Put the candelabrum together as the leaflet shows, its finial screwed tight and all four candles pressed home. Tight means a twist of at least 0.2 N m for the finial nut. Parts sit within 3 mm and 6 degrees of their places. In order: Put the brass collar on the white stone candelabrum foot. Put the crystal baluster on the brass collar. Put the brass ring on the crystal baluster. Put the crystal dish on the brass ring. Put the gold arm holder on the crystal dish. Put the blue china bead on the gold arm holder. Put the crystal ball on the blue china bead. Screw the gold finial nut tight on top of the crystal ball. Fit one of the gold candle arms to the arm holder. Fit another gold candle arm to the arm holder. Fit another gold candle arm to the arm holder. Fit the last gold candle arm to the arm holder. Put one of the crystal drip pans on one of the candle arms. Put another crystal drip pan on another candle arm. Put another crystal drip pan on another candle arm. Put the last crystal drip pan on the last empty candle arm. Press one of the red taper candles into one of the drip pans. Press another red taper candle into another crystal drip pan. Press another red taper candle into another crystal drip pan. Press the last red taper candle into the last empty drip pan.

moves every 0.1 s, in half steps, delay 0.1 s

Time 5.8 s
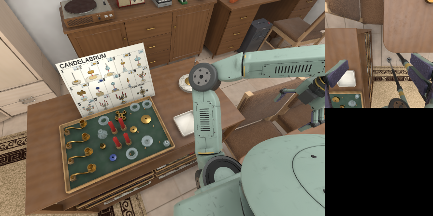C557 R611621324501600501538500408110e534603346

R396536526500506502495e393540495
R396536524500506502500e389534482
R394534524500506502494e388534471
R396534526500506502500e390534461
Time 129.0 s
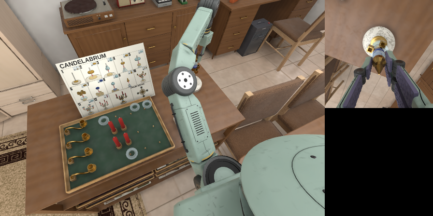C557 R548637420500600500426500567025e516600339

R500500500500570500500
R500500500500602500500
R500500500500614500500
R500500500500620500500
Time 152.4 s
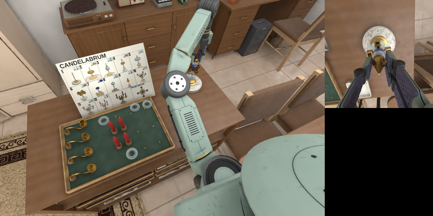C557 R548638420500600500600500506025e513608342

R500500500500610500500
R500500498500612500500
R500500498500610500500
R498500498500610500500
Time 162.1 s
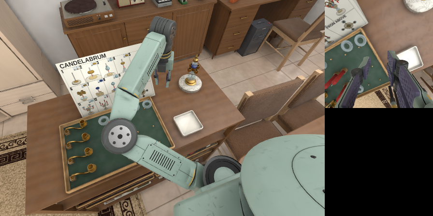C557 R500635371500600501600500499034e470607292

R447514445498460500500
R447514445500460500500e482510435
R448514448500460500497
R448516450498462500500
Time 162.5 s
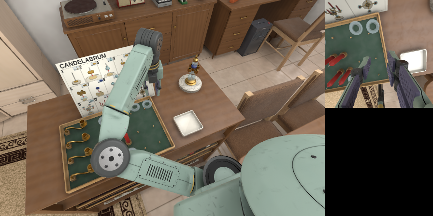C557 R489638360500600501596500527034e466609277

R446516447498460500496
R448514448498462500500
R450514448500462500500
R448514448500460502500
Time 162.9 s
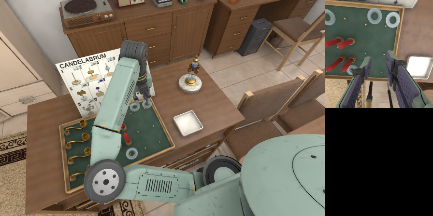C557 R478641349500600501585499553030e465610264

R448514448500460502500
R448514450498462500503
R446516447498462500500
R448514448500462500496
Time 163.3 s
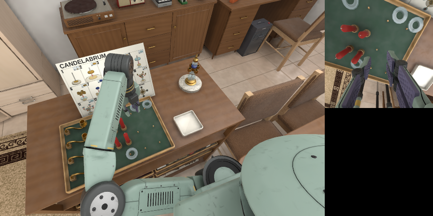C557 R467644338500600500567500574033e467611252

R447514445500460500494
R447514445500460500500
R445516445500460500497
R445516445500460500500
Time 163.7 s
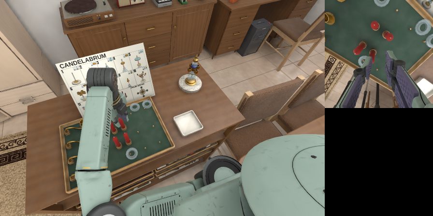C557 R456648326500600501543499590025e469612240

R443516442498462500500
R441516442498462500500
R439516441500462502500
R436518437500460502500
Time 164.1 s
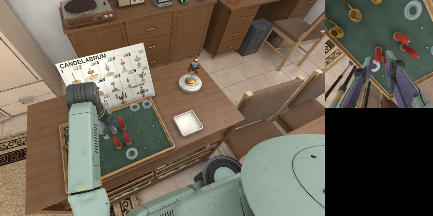C557 R444651314500600500516500599025e472614231

R437518435500460500497
R433520432500460500500
R428522429500460500500
R426524426500462502500
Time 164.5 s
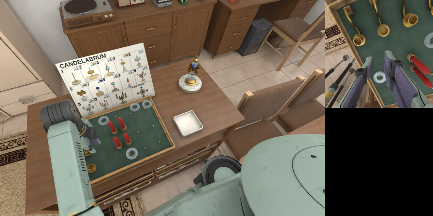C557 R430655300501600501488499599022e475616224

R425528424498464502500
R428534427500468502500
R435540434500472500500
R453544453500480500503
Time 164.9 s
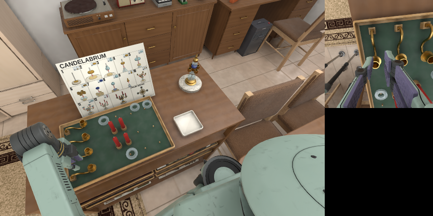C557 R416662285501600501464500593022e476620220

R476540478500488502503
R491526494500496502503
R498508500500498502496
hold
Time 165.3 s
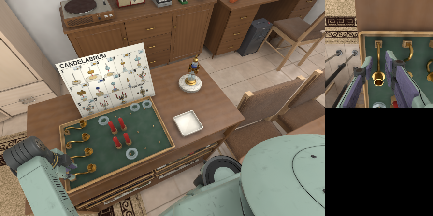C557 R412668282500600501459499591026e476622219

hold
hold
hold
R500524500e497518495
R500548500e495530493
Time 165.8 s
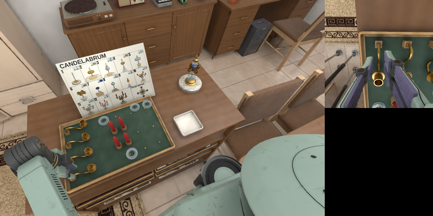C557 R412668282500600500459499591021e476623219

R500556500
R500544500500502500500
R500528500
R500514500
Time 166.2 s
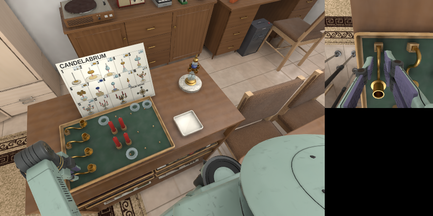C557 R412678282500600500460500592021e475628218

hold
hold
R500500500500500500485
hold
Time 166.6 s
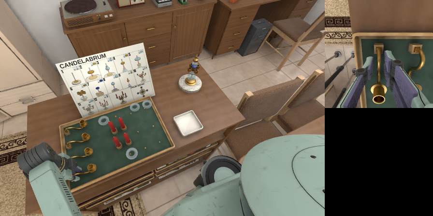C557 R412679282500600500460500592021e475628218

hold
hold
hold
hold
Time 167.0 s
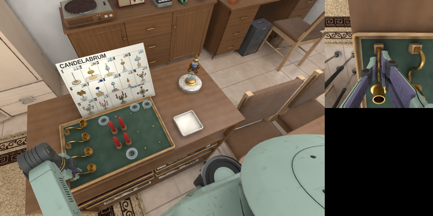C557 R412679282500600500460500592007e475628218

R500496500
R502478500500500500497
R502458500
R500444500
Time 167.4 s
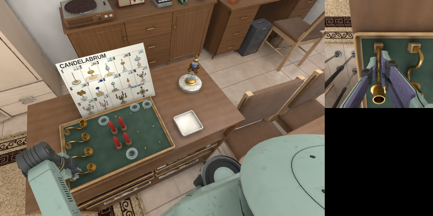C557 R413675282500600500460500592007e476626218

R500446500
R500466500
hold
R500498500
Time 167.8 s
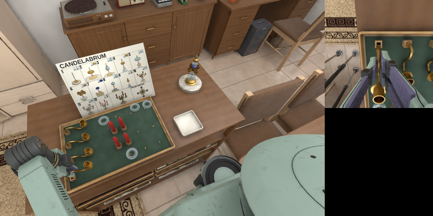C557 R413668282500600500460500592007e476623219

hold
R500498500
hold
R500488500
R503464503
R517446516
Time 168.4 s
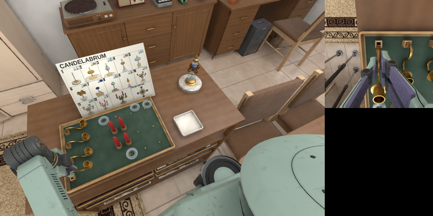C557 R413665282500600500460500592007e476621220

R539440537
R559448558
R568456570
R576464574500500498500
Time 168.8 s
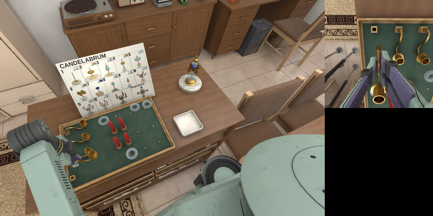C557 R423654292499600500460500592007e477615223

R581466577e492482525
R581470579e485492530
R579474579e482494537
R579474579e480496543
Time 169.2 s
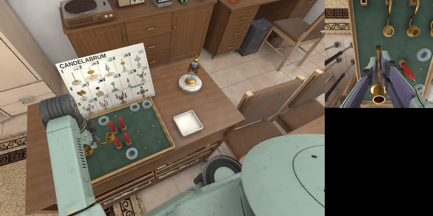C557 R439648309500600500460500592007e475611229

R581472579503500497500e479498549
R579474577e478498553
R581474579e478494561
R579474579e479494569
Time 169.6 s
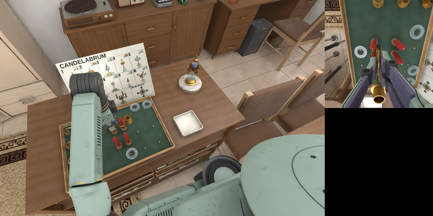C557 R456642325500600501460499592007e470610240

R579474577e477502575
R579474577e482498580
R579474579502500498500e490490582
R579474579e498480582
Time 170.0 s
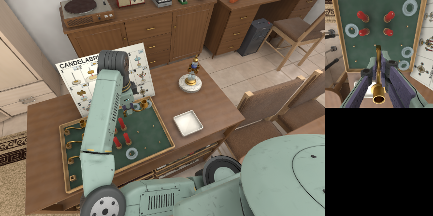C557 R472637342501600502460499592007e467609257

R579474579e504478583
R581474579e509480590
R581474577502500498500e515480587
R581474579
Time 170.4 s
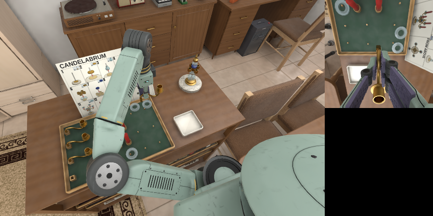C557 R489631358501600502460499591007e469604275

R581474579
R581474579
R579474577502500498500
R581472579e544484590
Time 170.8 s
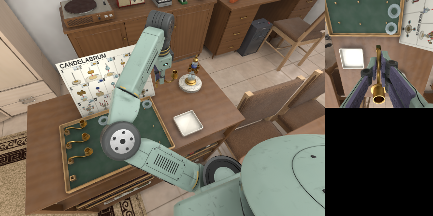C557 R505626374502600502460498591007e477597293

R579474579e542504599
R579476579502502498500e548506597
R579478577e561498587
R581476577
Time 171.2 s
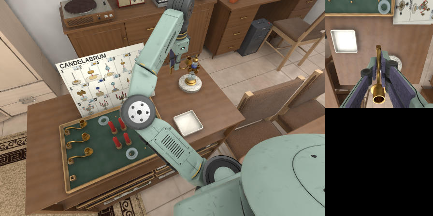C557 R522621391503600503460498592007e487597313

R583478578
R581480577504500499500
R581484577
R583488578
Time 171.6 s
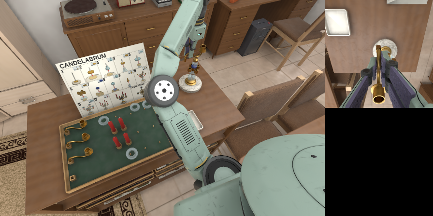C557 R539617407503600504460498592007e506596330

R586494576
R583508572
R572524563
R549546546
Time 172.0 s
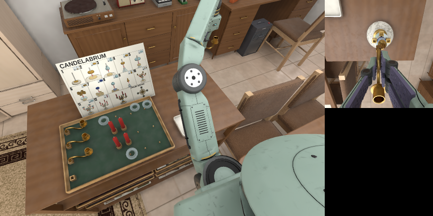C557 R555618421503600504460498592007e529599343

R521570523
R502584509
R496584501
R498568500
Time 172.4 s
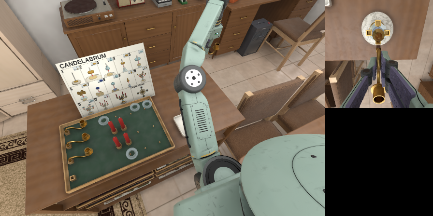C557 R558634424502600504460497592007e523605344

R500546500
R500528500
R500522500
R498520500
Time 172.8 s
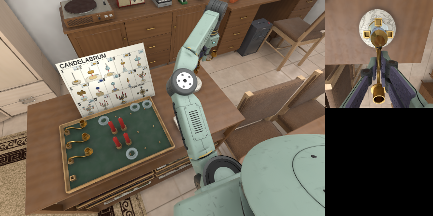C557 R559642424503600505460497592007e518608344

R498518500
R498512500
R500506500
hold
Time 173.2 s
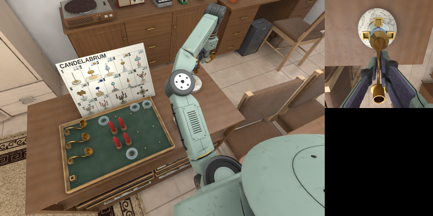C557 R558645424503600505460497592007e517609344

hold
R500508500
R498516500
R498518500
R498514500
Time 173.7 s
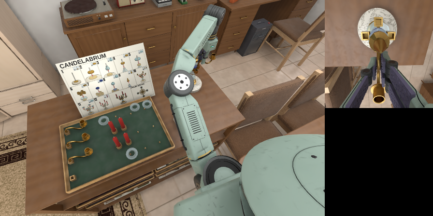C557 R558647424503600505460497592007e516610344

R498508498
R498506500500500500517
R498506500
hold
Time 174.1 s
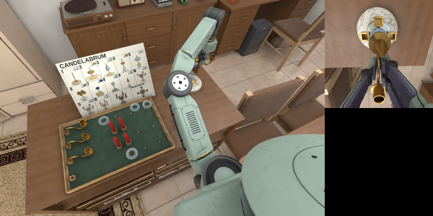C557 R558648424503600505460497592009e515610344

hold
hold
hold
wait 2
R500474500
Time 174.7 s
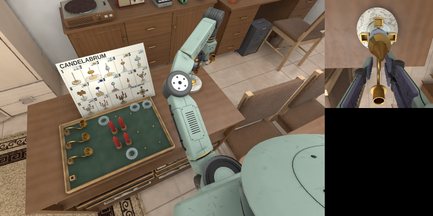C557 R558649424503600505460497592024e515610344

R500446500
R502414498
R502402498
R498402498
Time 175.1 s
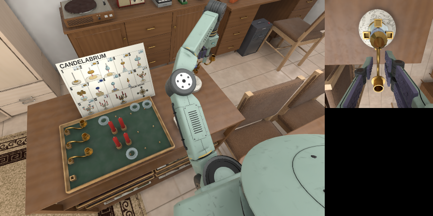C557 R558636424503600505460497592024e522604344

R491418496
R469446485500500502500
R443470471
R417492459
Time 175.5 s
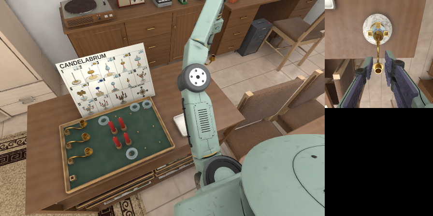C557 R554621422503600505460497592024e524599341

R404506452
R403516450
R401522447e401510447
R399524449
